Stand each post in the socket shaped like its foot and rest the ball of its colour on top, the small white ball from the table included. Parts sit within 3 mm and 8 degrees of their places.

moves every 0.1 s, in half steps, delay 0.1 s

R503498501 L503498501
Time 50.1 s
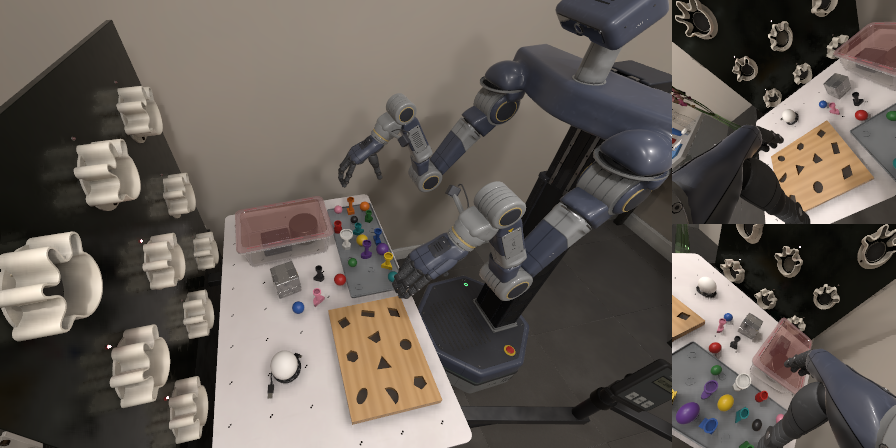C544 R513652456500600500404500473096t515488623i521606624m504606625r487607622l472604602e570667482 L542650361500600501596500527096t515512623i521394624m504394625r487393622l472396602e601667374

B504497499
B513490495
B525480490
B535472485
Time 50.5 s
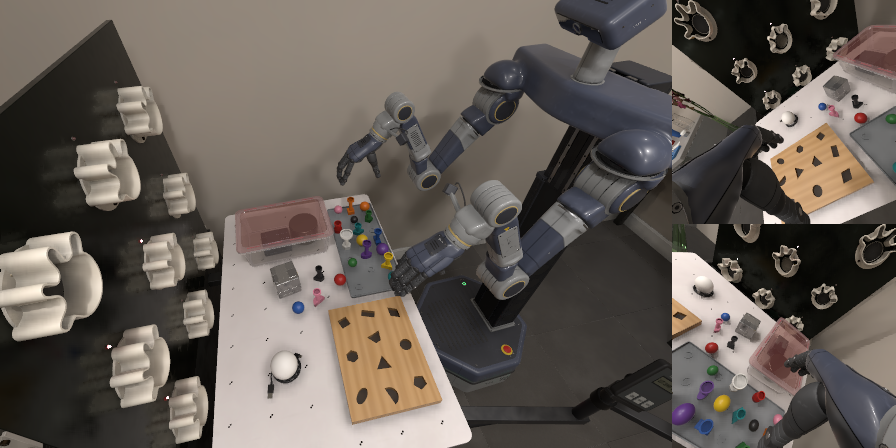C544 R510651459500600501403500474096t515488623i521606624m504606625r487607622l472604602e567667484 L539650363499600501597500526096t515512623i521394624m504394625r487393622l472396602e597667375

B542467483
B544465482
B542466483
B535472486
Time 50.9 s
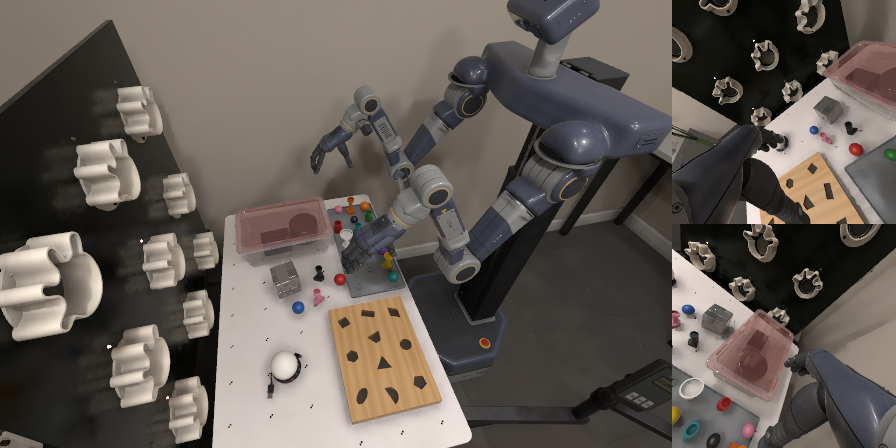C544 R487653476501600500402501479096t515488623i521606624m504606625r487607622l472604602e549667497 L511651379501600501598499521096t515512623i521394624m504394625r487393622l472396602e574667387

B525480490
L511498495 B513490494
hold
R508496493
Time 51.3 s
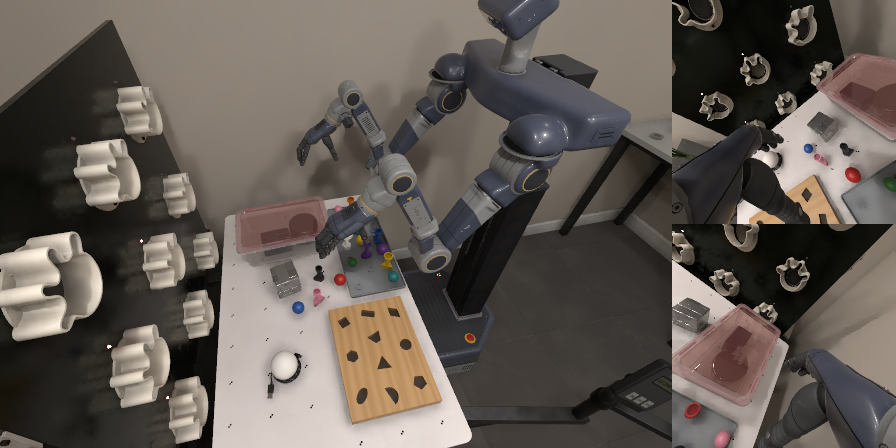C544 R478652486501600500402501481096t515488623i521606624m504606625r487607622l472604602e537667506 L499651388500600500598499518096t515512623i521394624m504394625r487393622l472396602e558667395

hold
hold
hold
hold
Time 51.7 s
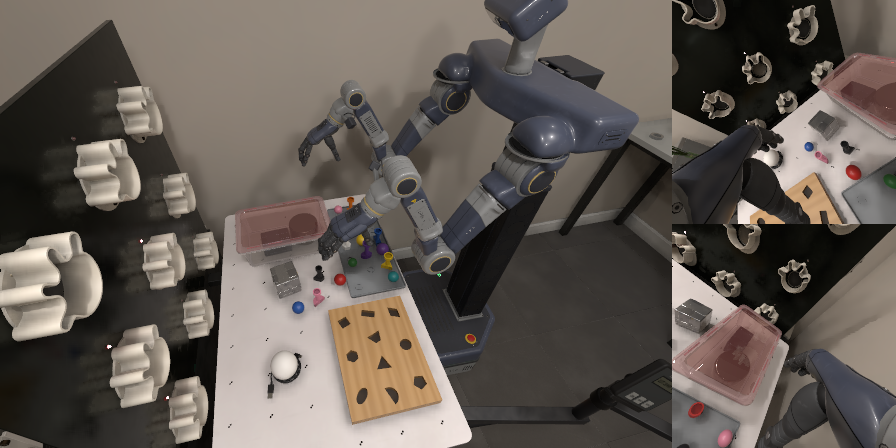C544 R479652484500600500402500481096t515488623i521606624m504606625r487607622l472604602e538667505 L500651386500600501598500519096t515512623i521394624m504394625r487393622l472396602e559667395

hold
hold
hold
hold
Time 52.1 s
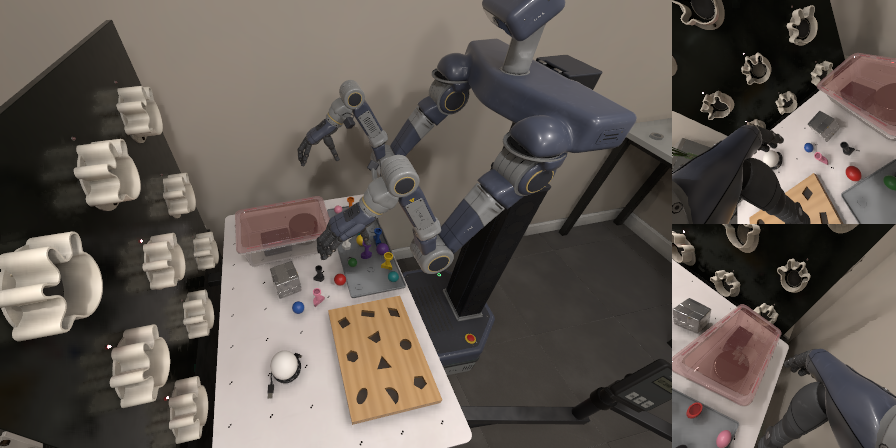C544 R479652485500600500402500481096t515488623i521606624m504606625r487607622l472604602e537667505 L500650387500600501598500519096t515512623i521394624m504394625r487393622l472396602e559667395

hold
Li501500500r500511501l500502501
Li502500500m501500500r500542494l502524507
Li502500500m502500500r502563467l506554496
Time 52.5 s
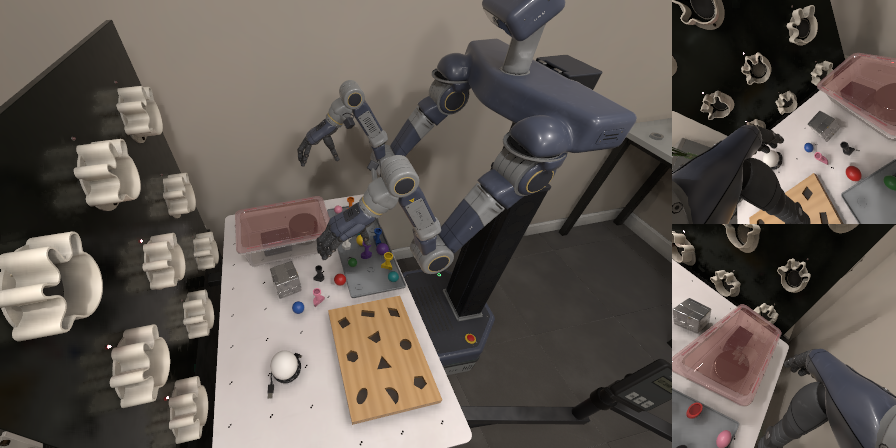C544 R478652485501600500402501481096t515488623i521606624m504606625r487607622l472604602e537667505 L499651387500600501598500519096t515512623i522395624m504394625r487401622l472398604e559667395

Lr503549448l507560468
Lr502522458l505537455
Lr501503481l501510466
Ll500500486
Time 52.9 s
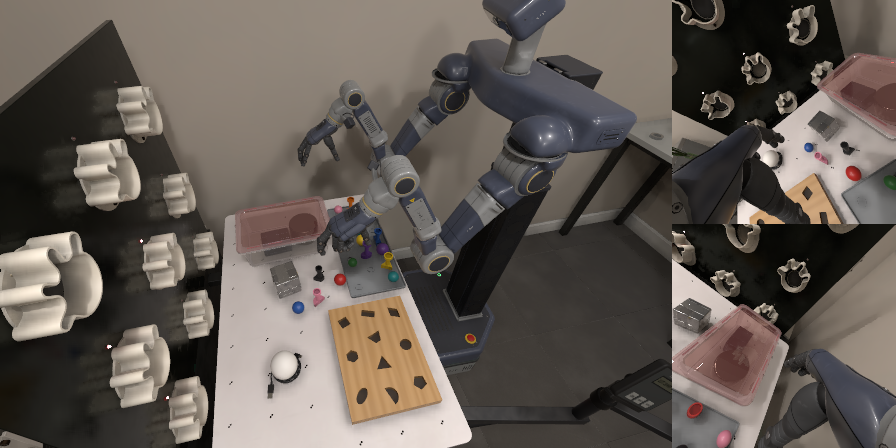C544 R478652485501600500402501481096t515488623i521606624m504606625r487607622l472604602e537667505 L500650387500600501598500519096t515512623i523394624m506394625r490461572l479462570e559667395

Lt500499500i500502501m500501500r500499495l500499494
R502492499500498500500 L497500505t500491501i500512501m500509500
R500482500500496500500 L491500513500496500500t500489501i500514501m500512500
R499474498500496500500 L487502519t500486501i501511500m500512500
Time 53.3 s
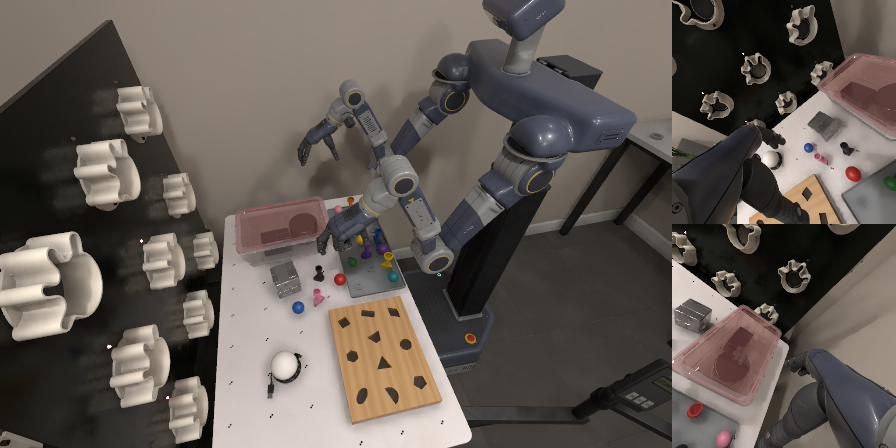C544 R478651484501600500402501480096t515488623i521606624m504606625r487607622l472604602e537667505 L499651387500600501598500519091t515507624i523403626m506399625r490460567l478461560e559667395

R497468497499494503500e470476532 L485502519500496500500t500488500i501510500m500512500
R499464496499492503500e457462591 L481506520500494500500t500487500i500511500m500512500
R497442497500488500500e439428615 L464518540498486501500t500487500i500511500m500512500
R496416495499482498500e433398596 L449534558498478501500t500488500i500511500m500512500
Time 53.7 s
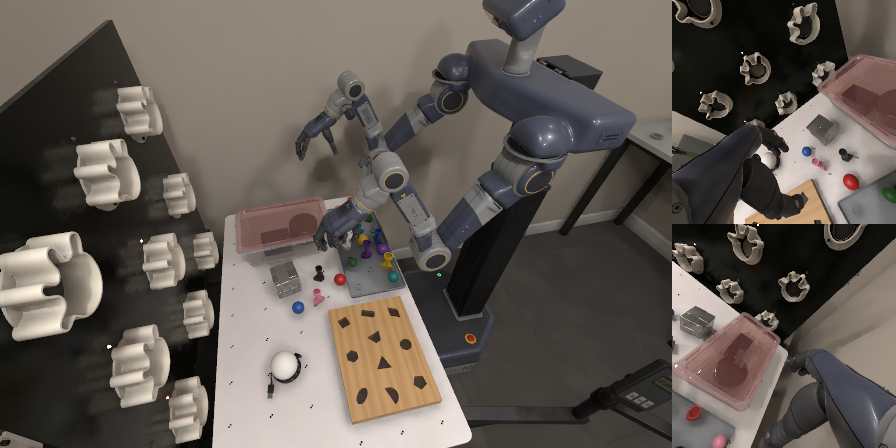C544 R478644483499600500403500475096t515488623i521606624m504606625r487607622l472604602e530661514 L494652392500600501597500524059t515490624i524417626m506415625r490460566l478461560e558667397

R496398493499480498500e439384565 L446552561500474500500t500490500i500507500m500512500
R495392489499478498500e449382545 L451566553501472502500t500497500i500506500m500505500
R493390483498478501500e461380537 L462578541501472502500t500498500i500504500m500504500
R493390483498478501500e473378535 L470586530501472502500t500501500i500501500m500501500
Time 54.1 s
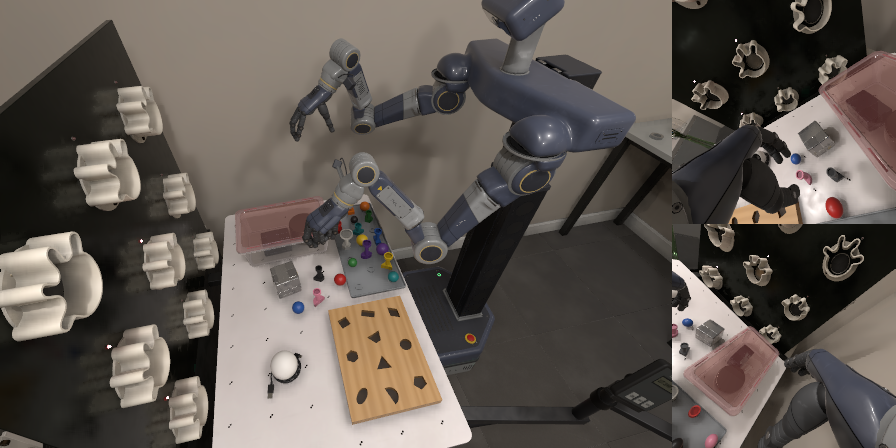C544 R476622482501600501408501460096t515488623i521606624m504606625r487607622l472604602e517638530 L483665404500600500591499542039t515480624i524427626m506427625r490460566l478461560e559669404

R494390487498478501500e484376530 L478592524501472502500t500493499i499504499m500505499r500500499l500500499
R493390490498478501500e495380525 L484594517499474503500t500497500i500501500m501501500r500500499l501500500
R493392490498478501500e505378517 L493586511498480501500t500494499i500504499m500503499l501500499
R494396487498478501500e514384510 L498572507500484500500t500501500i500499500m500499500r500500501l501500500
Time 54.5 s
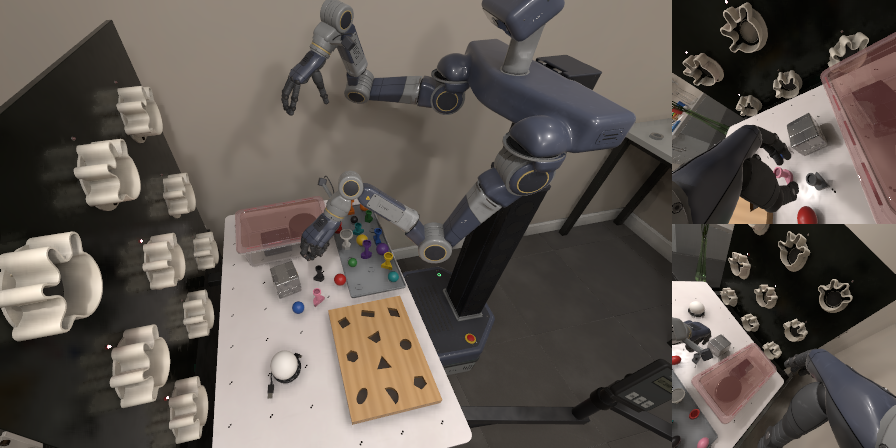C544 R473598479501600501416501446096t515488623i521606624m504606625r487607622l472604602e514611536 L478685409500600500580500560032t515476624i523430625m506430625r490460566l479461559e564673409

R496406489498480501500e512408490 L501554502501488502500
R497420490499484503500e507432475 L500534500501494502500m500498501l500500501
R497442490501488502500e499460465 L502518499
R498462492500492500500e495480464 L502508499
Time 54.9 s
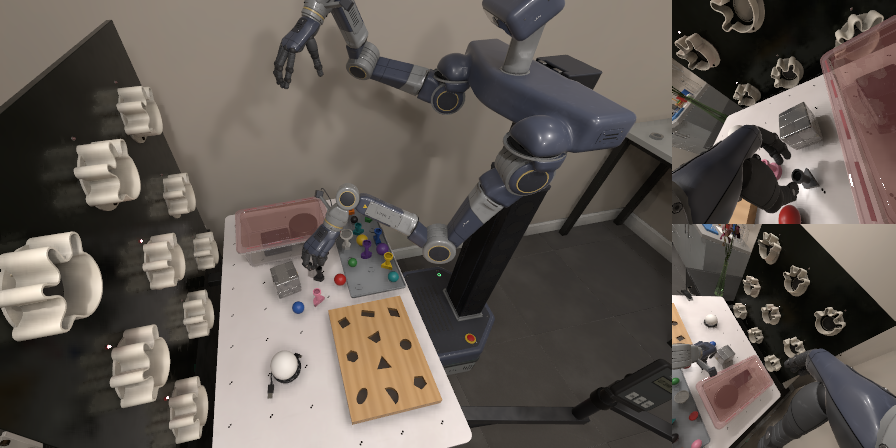C544 R472580477500600500424500435096t515488623i521606624m504606625r487607622l472604602e516590535 L477695410500600500576500565033t515477624i523429625m506429625r490460567l479461560e568675409

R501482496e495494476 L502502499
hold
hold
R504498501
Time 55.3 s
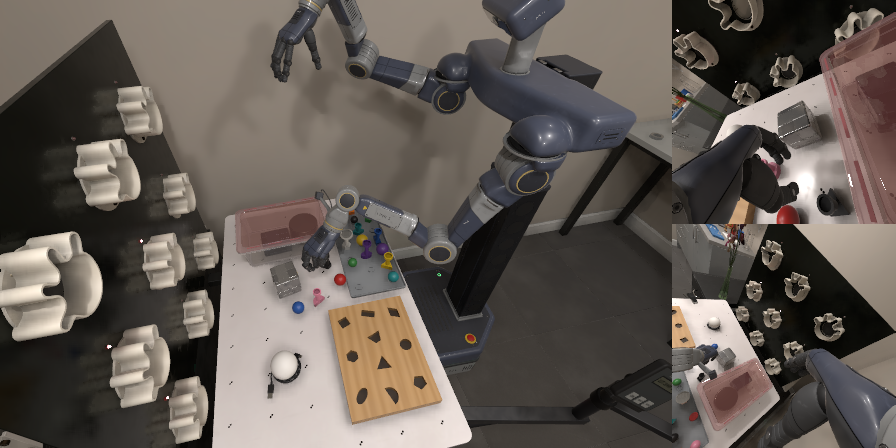C544 R471576476501600500426501433096t515488623i521606624m504606625r487607622l472604602e516587530 L477696410500600500576500565033t515477624i523429625m506429626r490460567l479461560e569676409

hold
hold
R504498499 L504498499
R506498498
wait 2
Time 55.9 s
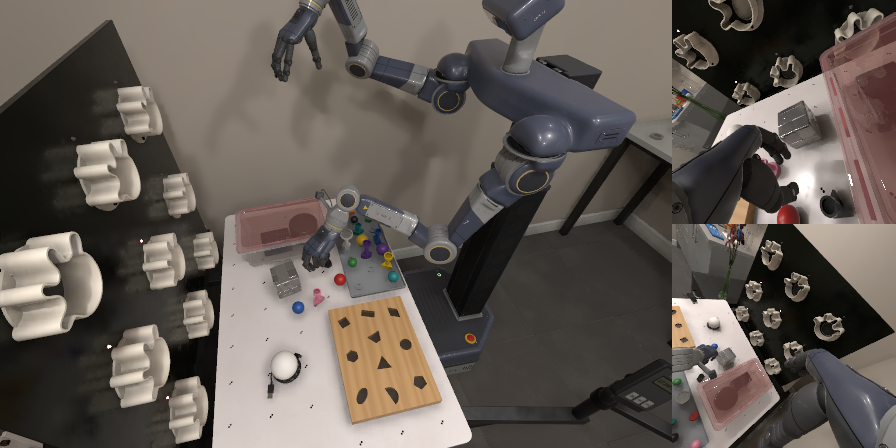C544 R472576476501600500426500433096t515488623i521606624m504606625r487607622l472604602e516587531 L478696410500600500576500565033t515477624i523429625m506429626r490460567l479461560e569676409

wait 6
L510484518500506500500
L518474536500514500500
L525480553500520500500
L529494560500520500500
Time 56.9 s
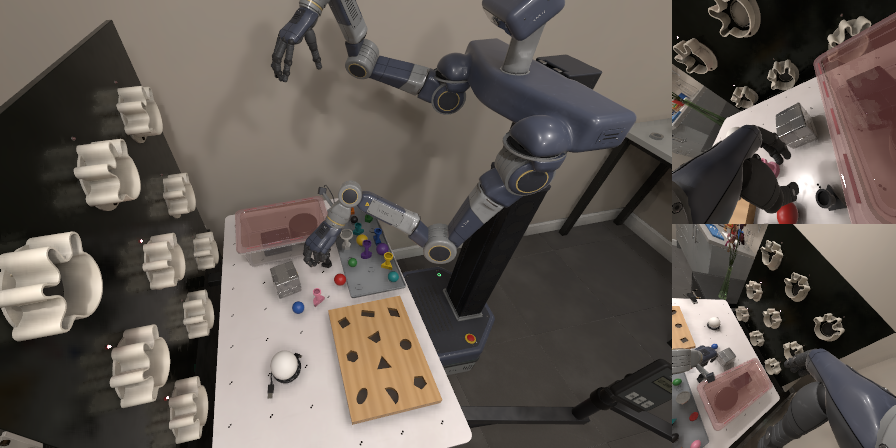C544 R472576476501600500426500433096t515488623i521606624m504606625r487607622l472604602e516587531 L479693414500600500579500561033t515477624i523429625m506429626r490460567l479461560e569676410

L523510547500516500500
L514518525500510500500
L505516509
L503510501
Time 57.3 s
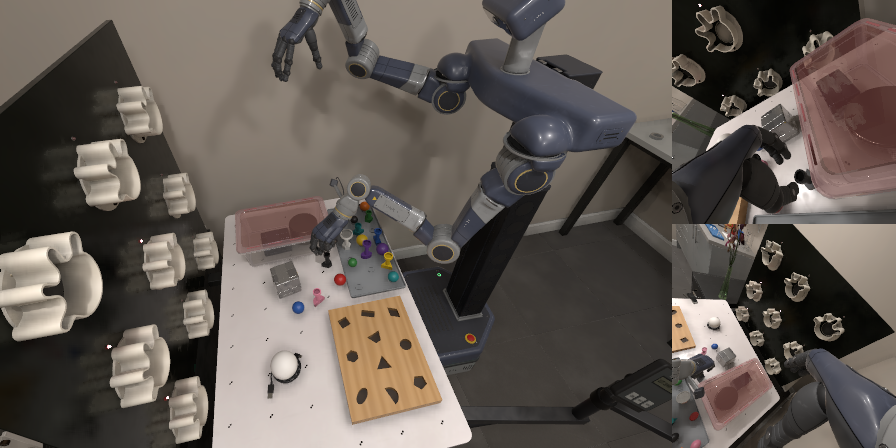C544 R472576476501600500426500433096t515488623i521606624m504606625r487607622l472604602e516587531 L484694423500600500586500551033t515477624i523429625m506429626r490460567l479461560e573678411

L501504497
hold
hold
hold
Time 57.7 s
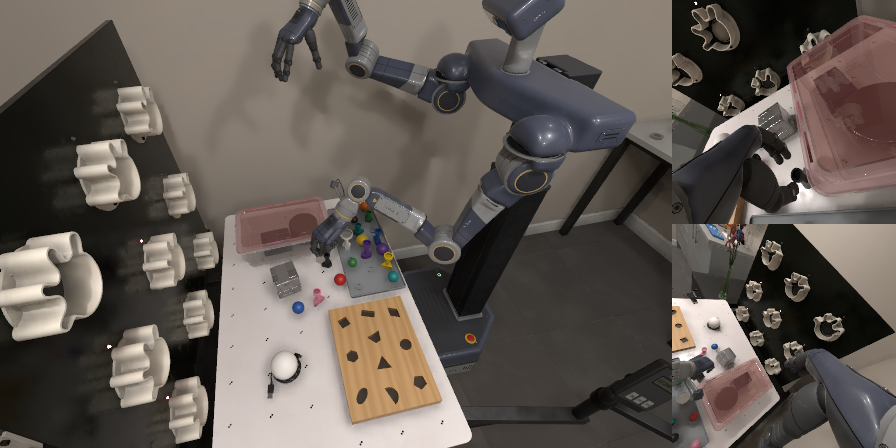C544 R472576476501600500426500433096t515488623i521606624m504606625r487607622l472604602e516587530 L484696423500600500586500551033t515477624i523429625m506429626r490460567l479461560e574678411

L502518499
L502538499
L502536499
L502524499
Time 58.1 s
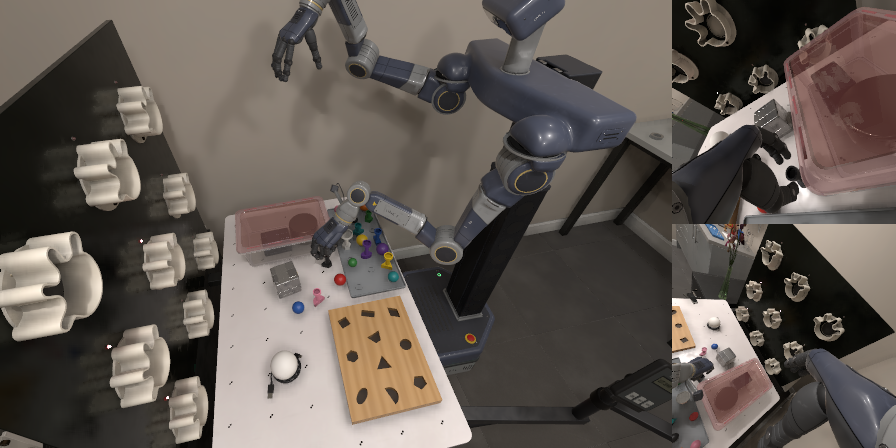C544 R472576476501600500426500433096t515488623i521606624m504606625r487607622l472604602e516587531 L484701423500600500586500551033t515477624i523429625m506429626r490460567l479461560e575679411

L502510499
hold
hold
Lt500492500i500508500m500506499
Lt500491500i500509500
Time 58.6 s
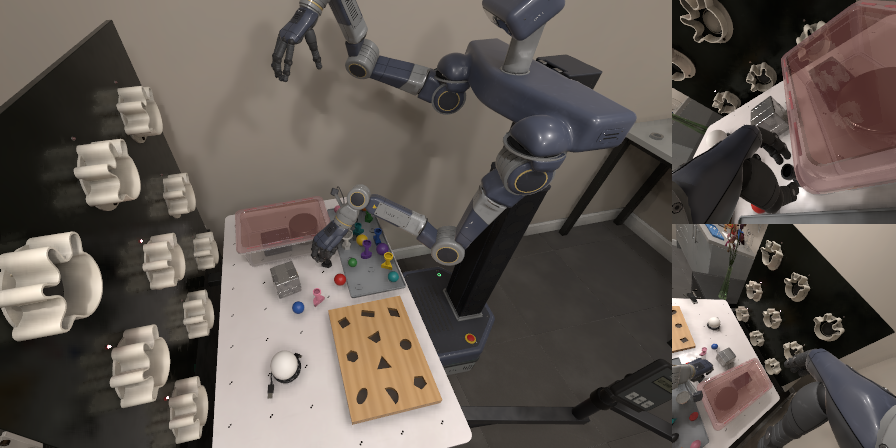C544 R472576476501600500426500433096t515488623i521606624m504606625r487607622l472604602e516587531 L484703423500600500586500551033t515477624i523430625m506429626r490460567l479461560e576679411

Lt500496500i500505500m500505500
Lt500497500i500503500m500504500
Lt500499500i501500500m500501500
Lt500497499i500503499m500501499r500500499l500500499
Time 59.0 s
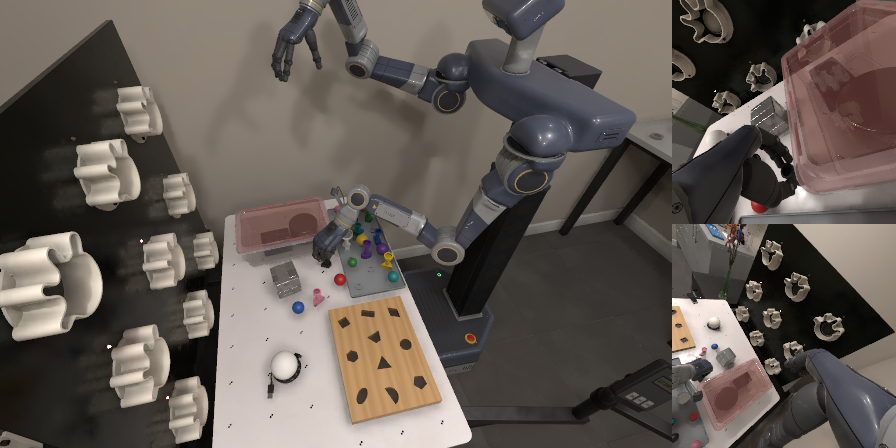C544 R472576476501600500426500433096t515488623i521606624m504606625r487607622l472604602e516587531 L484703423500600500586500551019t515470624i523437625m506436625r490460567l479461560e576679411

Lt500495499m500501499r500500497l500500497
Lt500498500m501500500
L503486497t501498500r500500497l501500497
L506462494500502500500m500501500r500500497l501499498
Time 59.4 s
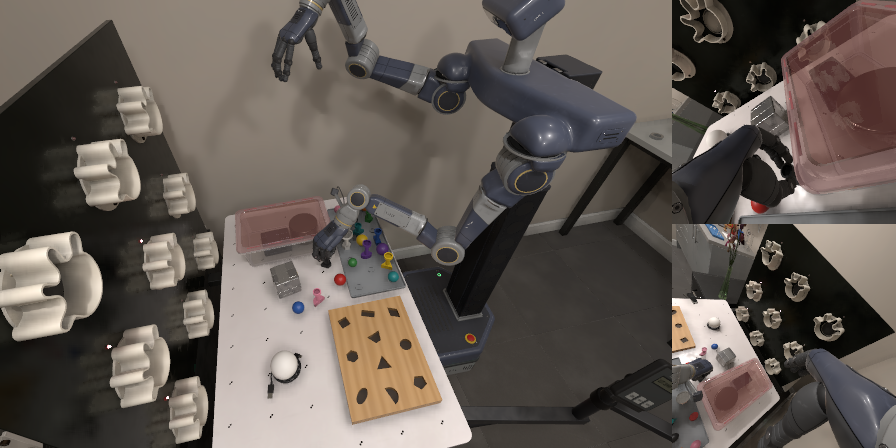C544 R472576476501600500426500433096t515488623i521606624m504606625r487607622l472604602e516587531 L484703423500600500586500551018t515469624i524438625m507436625r490460564l479461557e576679411

L515444474500506500500t501496499i500503500l500499498
L530438447500508500500r500499498
L543446422500510500500m500501500
L551458409500510500500t500495499m500502500r500499498l500500499
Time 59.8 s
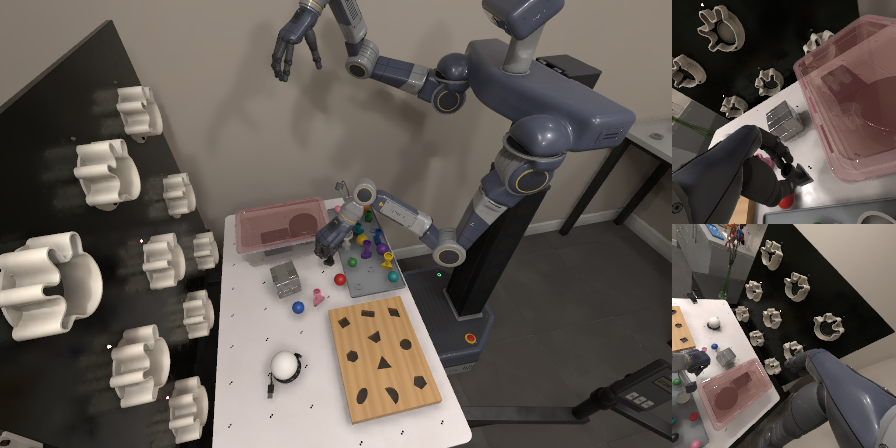C544 R472576476501600500426500433096t515488623i521606624m504606625r487607622l472604602e516587531 L488691416499600500588500547017t515469624i524438626m506437625r490459561l478460555e576679409

L554472404500512500500i499504499
L555480406500512500500t501494498m500502499r500499498l500499498
L555488406500512500500t501493498i499505499m500503499r500499498
L552492404499512498500r500499498l501499498
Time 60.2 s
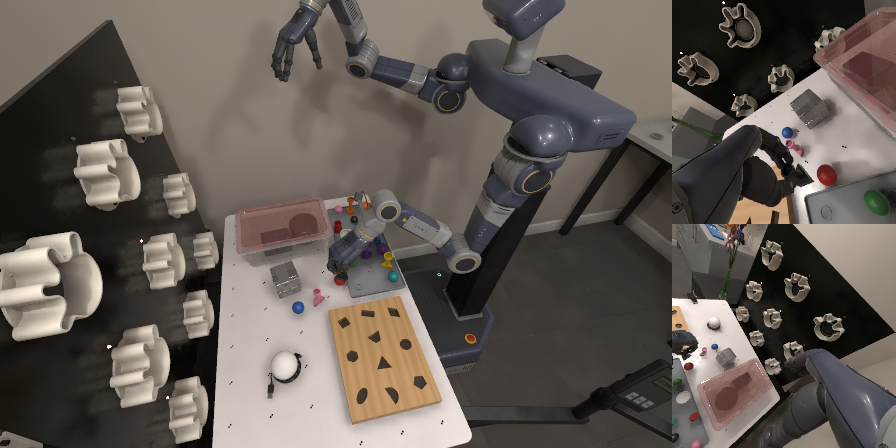C544 R472576476501600500426500433096t515488623i521606624m504606625r487607622l472604602e516587531 L499686395499600500592501539016t515468624i524438626m506437625r490458559l478459553e585682406

L551496402499512498500t501493498i499506498m500503499r499499498l500499498
L552500404500512500500
L554506404500512500500
L552510404500512500500
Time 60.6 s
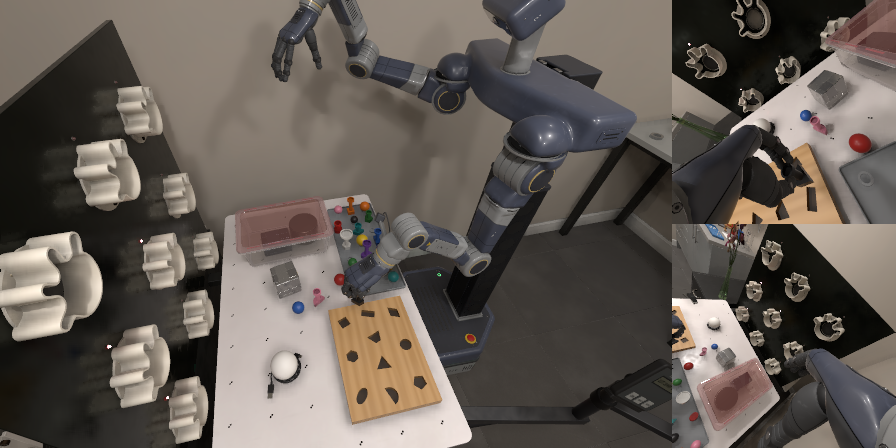C544 R472576476501600500426500433096t515488623i521606624m504606625r487607622l472604602e516587530 L510686374500600501595500531016t515469624i524439625m507438625r490457557l478458551e590683404

L547518414500510500500
L539528429500506500500
L526534454499504498500
L513534481
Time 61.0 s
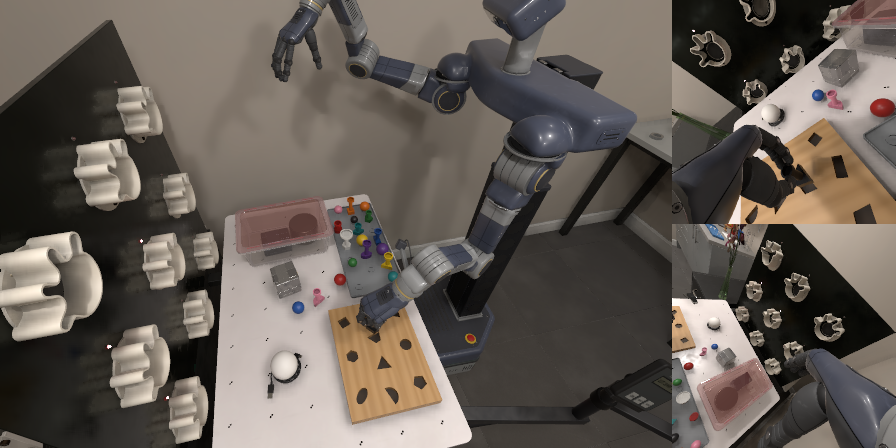C544 R472576476501600500426500433096t515488623i521606624m504606625r487607622l472604602e516587530 L519691356500600501597500525016t515469624i524439625m507438625r489457557l478458551e592683402

L503526497t501493499i499504499r500500499
L503514501498500501500t501495499i499503499m500502499r501500500l501500501
Lr500500501l501501501
L503502501
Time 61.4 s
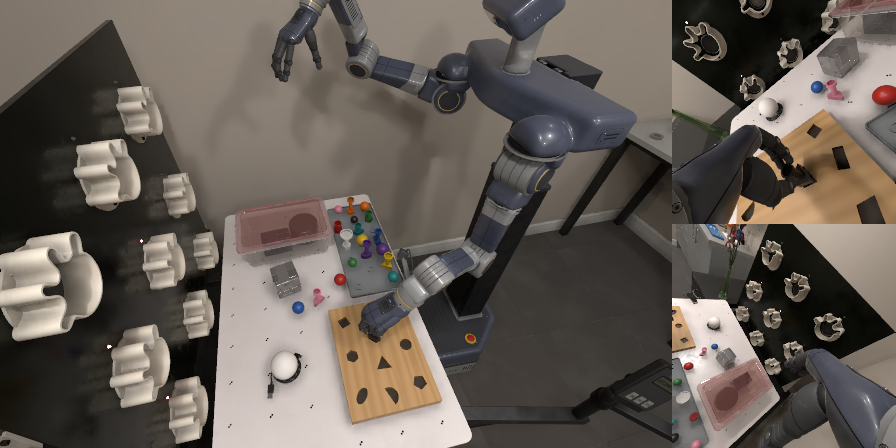C544 R472576476501600500426500433096t515488623i521606624m504606625r487607622l472604602e516587530 L520695355500600500597500524016t515469624i524439625m507438625r490457557l478458552e594684403

Ll500501501
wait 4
L501498502
hold
hold
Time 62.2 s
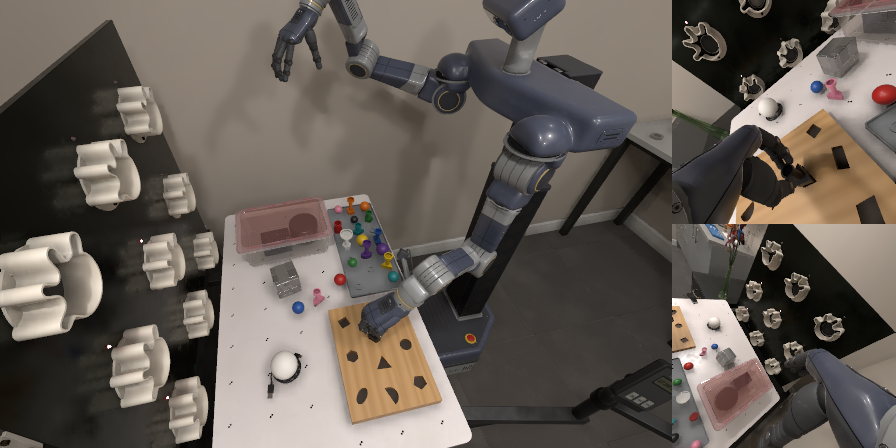C544 R472576476501600500426500433096t515488623i521606624m504606625r487607622l472604602e516587530 L519696355500600500597500524016t515469624i524439625m507438624r490457558l478459553e594684403

hold
L503500501501496502500
L503500503501490504500
L503504503501490502500
L503508503
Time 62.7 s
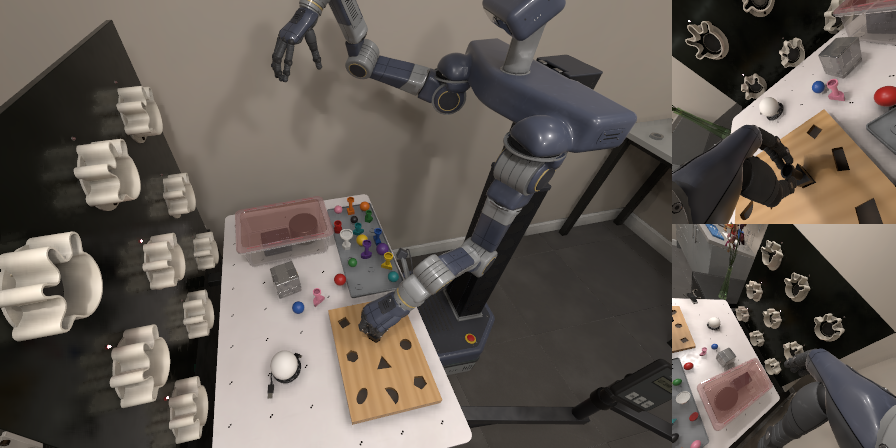C544 R472576476501600500426500433096t515488623i521606624m504606625r487607622l472604602e516587530 L519696356499600501596501527016t515469624i524439625m507438624r490457558l478459553e595684404

L503510501
L502510499
L502510499
L503510501
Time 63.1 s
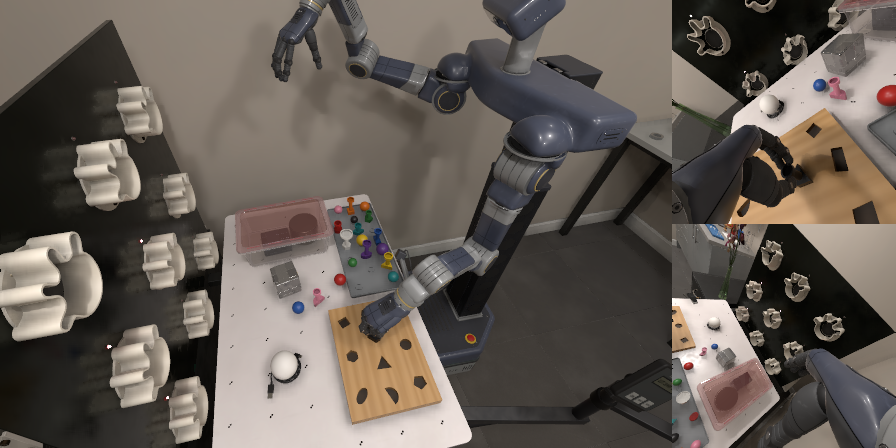C544 R472576476501600500426500433096t515488623i521606624m504606625r487607622l472604602e516587530 L520698356499600501596501529016t515469624i524439625m507438624r490457558l478459553e597684405

L503510501
hold
hold
hold
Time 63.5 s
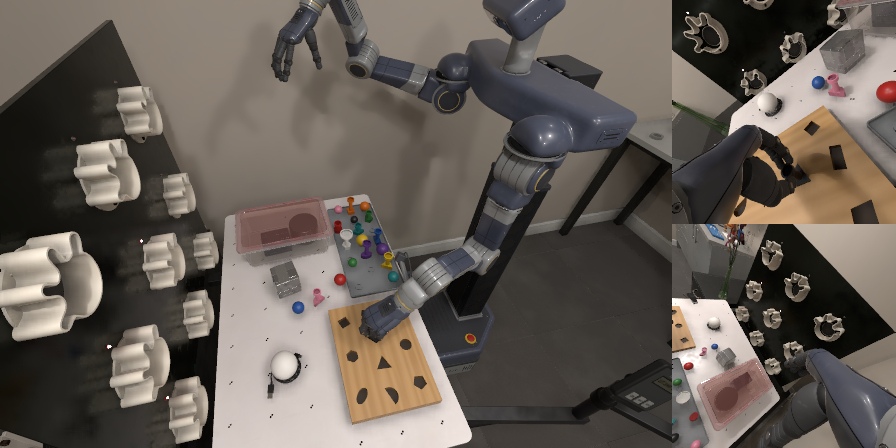C544 R472576476501600500426500433096t515488623i521606624m504606625r487607622l472604602e516587530 L520700356499600501596501529016t515469624i524439625m507438624r490457558l478459553e598684406

L502502499
L502504499501500502500
L502506499
Lt502493498r500501501
L502498499t502492498i499504499
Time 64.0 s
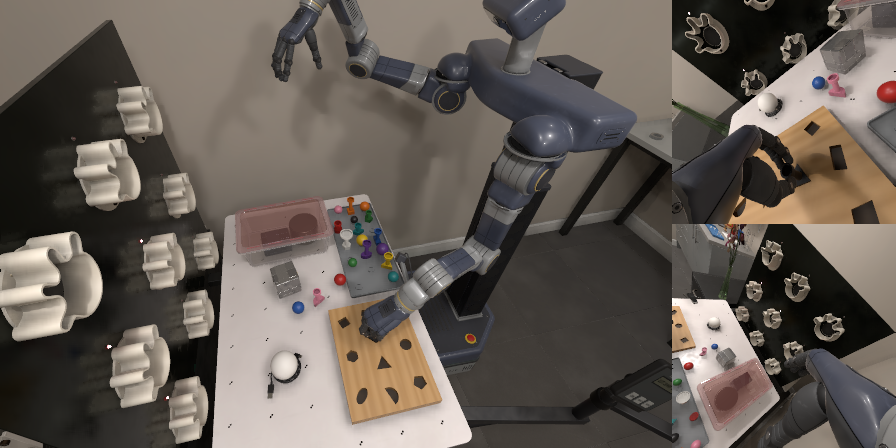C544 R472576476501600500426500433096t515488623i521606624m504606625r487607622l472604602e516587530 L520701356498600501596502529016t515469624i524439625m507438624r490457558l478459553e598684406

L501498502r500500499l501499499
hold
L503500501r500499498
hold
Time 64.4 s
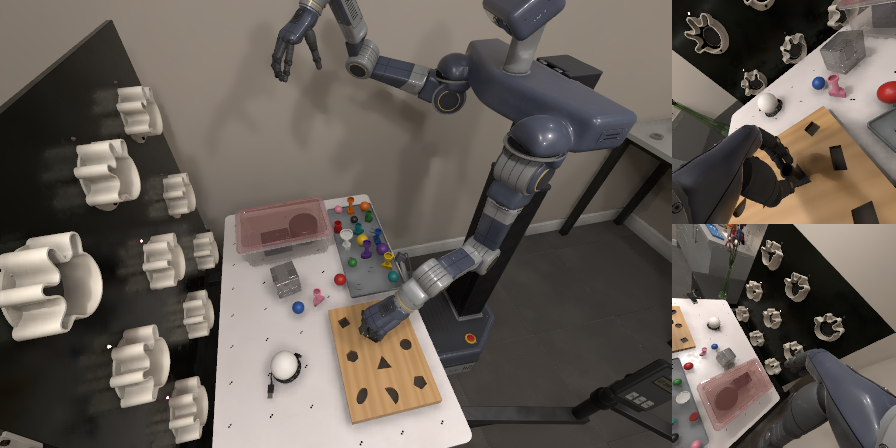C544 R472576476501600500426501433096t515488623i521606624m504606625r487607622l472604602e515587530 L519700356498600501596501529016t515469624i523439625m507438624r490458557l478459552e598684406

L502500499
Lt501494499i500504499
L501502502t500498500i500501500m500501500
Lt500501500i500499500m500499500
Lt500502500i500497500m500498500
L502498499t500503500i500496500m500496500
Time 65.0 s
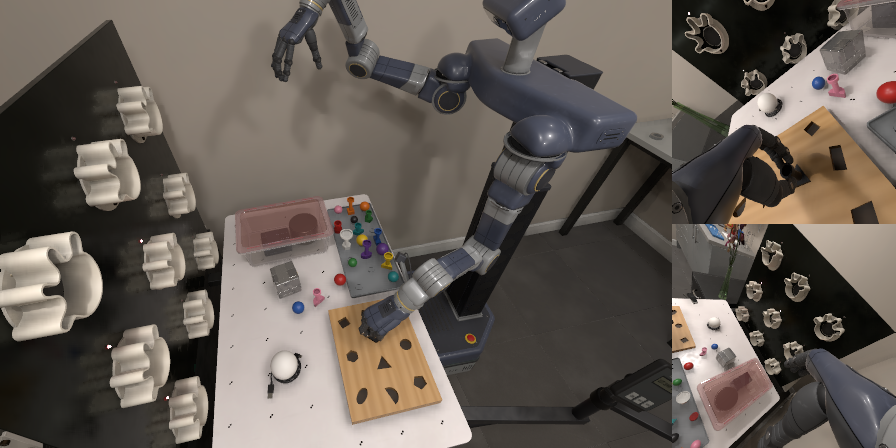C544 R472576476501600500426500433096t515488623i521606624m504606625r487607622l472604602e516587530 L519701356498600501596501529017t515470624i524438626m507437624r490457557l479458552e598684406

L502488499t500504500i500495500m500495500
L503476503t500509500i500490500m500491501r500502503l500501502
L506462519500498500500r500503504l501502506
L510452539500494500500r500501506l500502505
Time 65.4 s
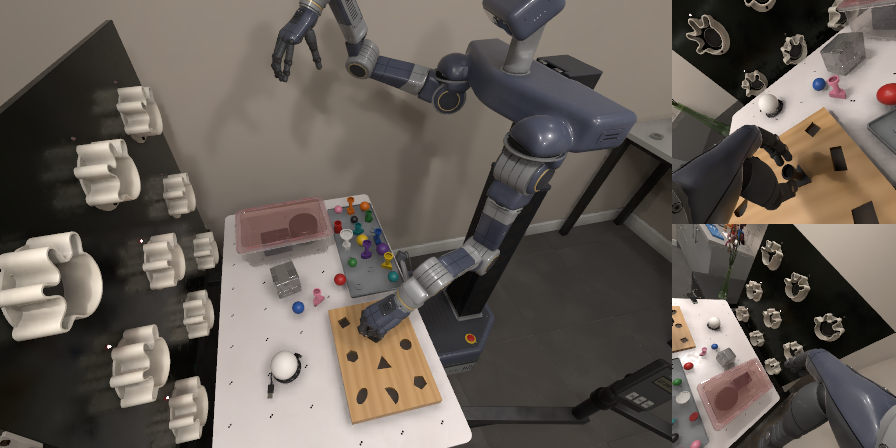C544 R472576476501600500426500433096t515488623i521606624m504606625r487607622l472604602e516587530 L520698356498600501596501529029t515475624i524431626m507431625r490458557l478459552e597684406

L515454562499492498500m500498500r500500504
L520466584499492498500t500501500r500500502l500500502
L521478594500492500500r500500502
L523486595502490499500r500500502l501500502
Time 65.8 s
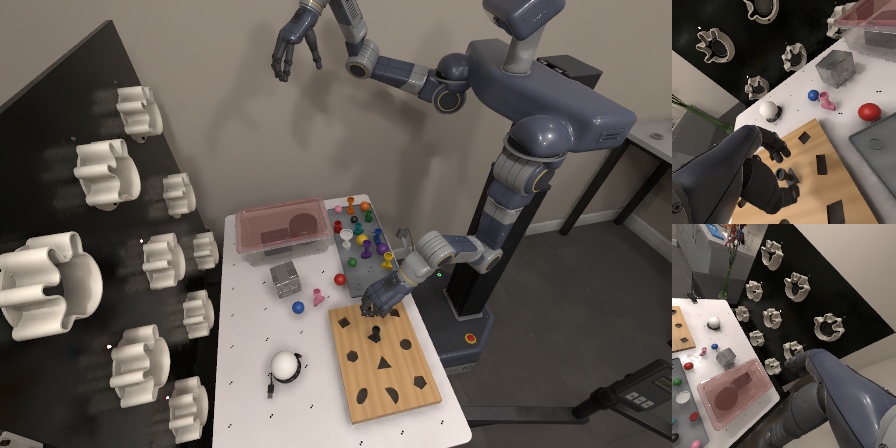C544 R472576476501600500426501433096t515488623i521606624m504606625r487607622l472604602e516587530 L522689369499600500594501534039t515480624i524426626m507426625r490460563l478461557e601685408

L524492597501490497500r500500502
L522496598499490498500r500500502
L521500596500488500500
L523502595502488499500
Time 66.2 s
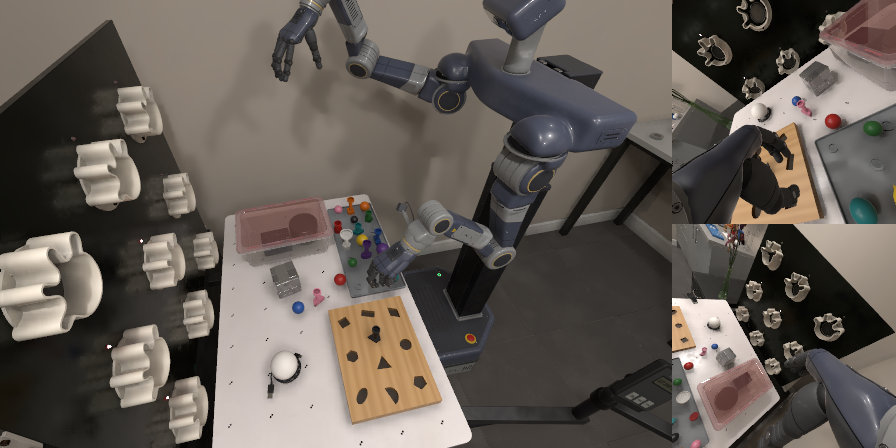C544 R472576476501600500426500433096t515488623i521606624m504606625r487607622l472604602e516587530 L527687390499600500591501541040t515480624i524426626m507426625r490460565l479461559e612684411

L523506595501490497500
L523512593501492497500
L520518580502492499500
L516520564500494500500
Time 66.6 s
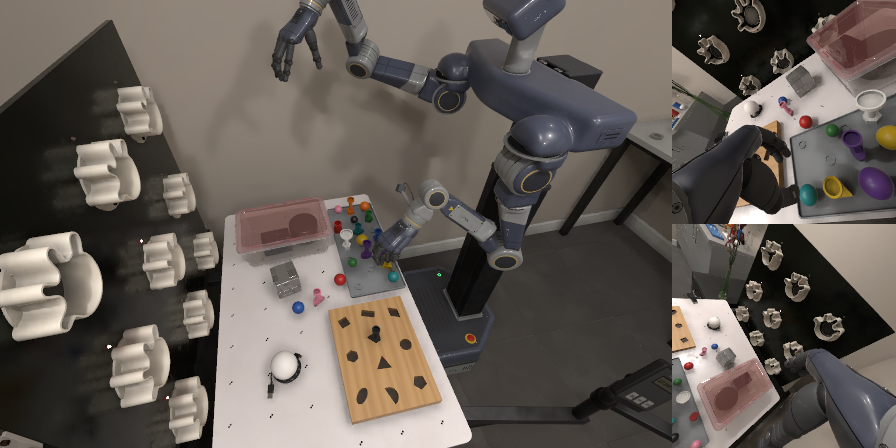C544 R472576476501600500426500433096t515488623i521606624m504606625r487607622l472604602e515587530 L532689411500600500588500548040t515480624i524426626m507426625r490460566l479461559e617684409

L511522543500496500500
L507522521
L502518506
L501508502
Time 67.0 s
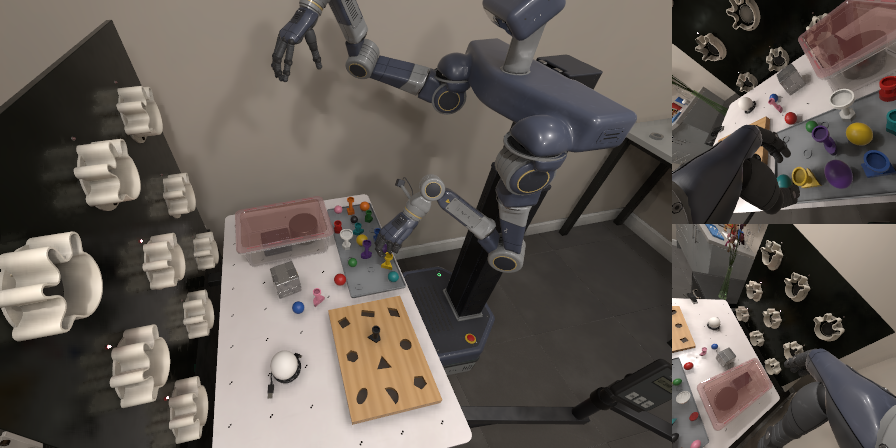C544 R472576476501600500426500433096t515488623i521606624m504606625r487607622l472604602e515587530 L534694420500600500586500551040t515480624i524426626m507426625r490460566l479461559e619683407

L502502499
hold
L502500499
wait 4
L503500497
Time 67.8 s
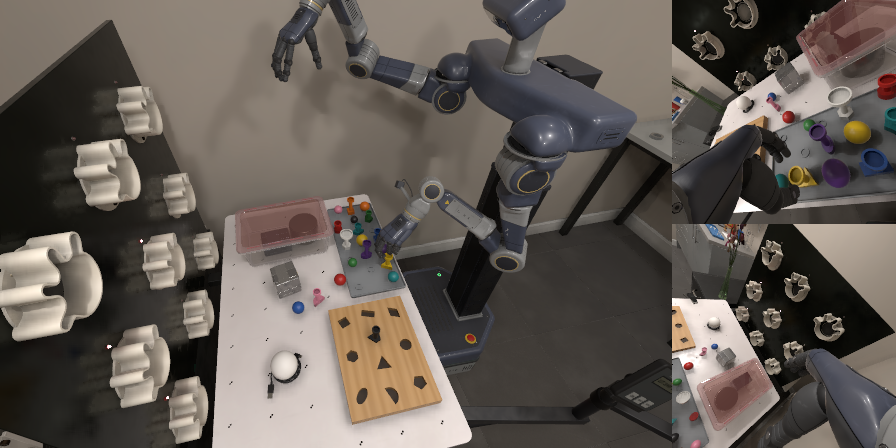C544 R472576476501600500426500433096t515488623i521606624m504606625r487607622l472604602e515587530 L534695421500600500586500551040t515480624i524426626m507426625r490460566l479461559e620683407

hold
hold
hold
L500520500
